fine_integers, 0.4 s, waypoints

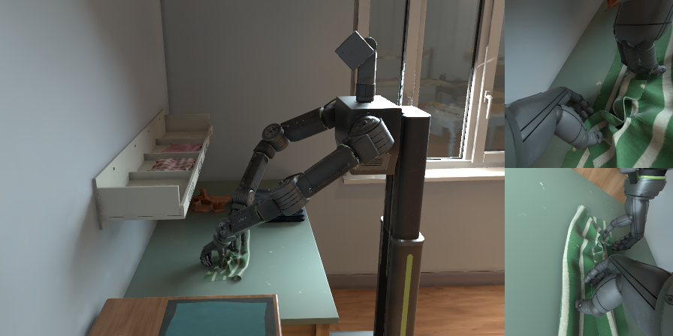R 505 -70 18, -13 -19 -97, 56 80 -23, 29, tips 13 18 104, 18 60 106, 3 60 106, -10 61 102, -23 63 92. L 591 56 15, -4 3 -100, -82 57 5, 32, tips 12 -17 104, 18 -62 106, 3 -61 105, -10 -62 102, -23 -64 91. Base. Camera 425 1528 867, 1 -95 -31, -100 -1 -2
50526,-6963,1823,-9184,-29136,3433,2914,1266,1846,10406,1752,6011,10563,291,6030,10558,-1037,6146,10184,-2298,6307,9222,59130,5642,1521,14474,-27620,-688,3203,1245,-1692,10429,1755,-6178,10553,303,-6131,10498,-1038,-6175,10215,-2289,-6368,9135,0,0,0

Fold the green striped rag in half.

50459,-7036,1624,-9180,-29100,3501,3055,1279,1838,10408,1761,6175,10578,308,6200,10530,-1034,6153,10181,-2293,6326,9222,58987,5781,1487,14481,-27609,-692,2194,1245,-2208,10429,1754,-5547,10553,303,-5631,10498,-1038,-5653,10215,-2289,-5768,9135,91,-4,-1
